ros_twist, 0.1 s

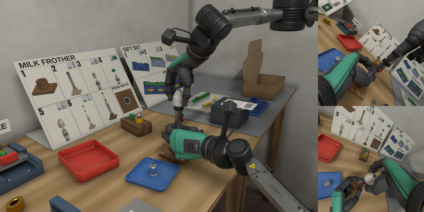R 531 32 176, 1 1 -100, 91 -42 0, 40, tips 15 19 125, 24 74 126, 7 74 126, -10 40 66, -21 39 60. L 527 36 89, 63 -76 -17, -77 -64 0, 16, tips 14 -31 124, 22 -62 125, 6 -62 125, -10 -42 56, -22 -41 51. Base. Camera 196 570 383, 56 -75 -34, -81 -59 -2

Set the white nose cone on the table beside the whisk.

right_twist: {linear: {x: 0.000, y: -0.006, z: 0.001}, angular: {x: -0.02, y: -0.03, z: -0.28}}
right_gripper: {position: 0.040}
right_thumb: {thumb_x: 0.000, thumb_y: 0.000, thumb_z: 0.000}
right_index: {index_x: 0.000, index_y: 0.000, index_z: 0.000}
right_middle: {middle_x: 0.000, middle_y: 0.000, middle_z: 0.000}
right_ring: {ring_x: 0.000, ring_y: 0.000, ring_z: 0.000}
right_little: {little_x: 0.000, little_y: 0.000, little_z: 0.000}
left_twist: {linear: {x: 0.000, y: 0.000, z: 0.000}, angular: {x: 0.00, y: 0.00, z: 0.00}}
left_gripper: {position: 0.001}
left_thumb: {thumb_x: 0.000, thumb_y: 0.000, thumb_z: 0.000}
left_index: {index_x: 0.000, index_y: 0.000, index_z: 0.000}
left_middle: {middle_x: 0.000, middle_y: 0.000, middle_z: 0.000}
left_ring: {ring_x: 0.000, ring_y: 0.000, ring_z: 0.000}
left_little: {little_x: 0.000, little_y: 0.000, little_z: 0.000}
cmd_vel: {linear: {x: 0.000, y: 0.000}, angular: {z: 0.00}}
